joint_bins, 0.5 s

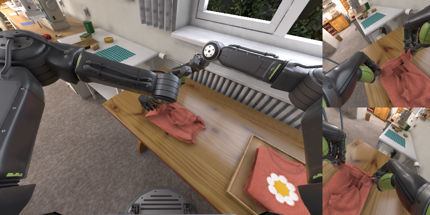R joints 94 33 -95 77 113 -53 -11, 561 -69 126, -18 15 -97, 61 79 1, 0, tips 15 39 124, 22 51 126, 5 49 126, -13 47 122, -28 49 110. L joints 106 13 -105 111 68 -97 145, 457 17 124, 16 -16 -97, -73 -68 -1, 0, tips 16 -39 125, 21 -54 127, 5 -50 126, -13 -47 122, -28 -49 109. Torso joints 288. Base. Head 0 49. Camera 101 -1 514, 66 0 -75, 0 -100 0

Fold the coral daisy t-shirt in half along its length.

127 125 128 124 128 127 127 0 128 128 128 128 128 128 128 128 128 128 128 128 128 128 128 127 130 127 127 127 130 126 0 128 128 128 128 128 128 128 128 128 128 128 128 128 128 128 128 81 68 128 128 128
